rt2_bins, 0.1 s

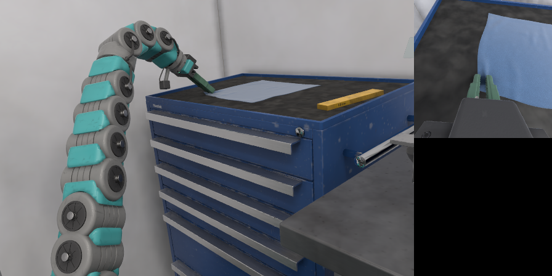R 665 300 976, 73 -1 -68, -1 -100 0, 10. Camera -46 -596 1170, 58 76 -30, 77 -63 -11

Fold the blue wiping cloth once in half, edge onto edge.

0 127 128 128 129 128 128 238
